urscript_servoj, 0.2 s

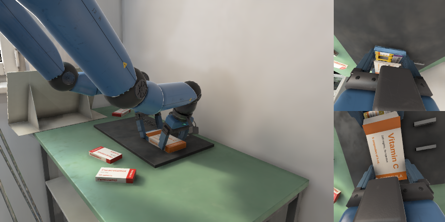R joints -18 33 52 21 -79 -75, 597 38 32, 0 38 -93, 100 0 0, 83. L joints 4 28 61 22 -90 86, 598 164 32, 0 -38 -93, 100 0 0, 79. Torso joints 721. Base. Camera 27 -622 405, 61 74 -28, 77 -63 2
servoj([-0.3171, 0.5847, 0.9013, 0.3747, -1.3733, -1.3050]) # right
rq_move(30) # right
servoj([0.0625, 0.4856, 1.0682, 0.3838, -1.5789, 1.5069]) # left
rq_move(40) # left
set_torso([0.721])
set_base([0.000, 0.000, 0.0000])

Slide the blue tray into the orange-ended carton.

rq_move(35) # right
servoj([0.0624, 0.4855, 1.0690, 0.3840, -1.5795, 1.5074]) # left
rq_move(0) # left
set_base([0.000, 0.000, 0.0004])
